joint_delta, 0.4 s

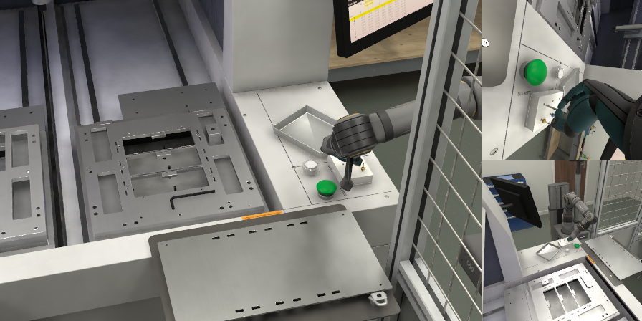R joints 25 20 26 84 -53 94 46, 427 -168 52, -63 -24 -74, 50 -85 -15, 0, tips 15 29 90, 16 44 92, 5 36 58. Torso joints 388. Camera 932 923 979, -20 -76 -62, -97 25 0

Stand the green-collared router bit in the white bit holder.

R501500499508500493505501t500503499i500497499m500500500
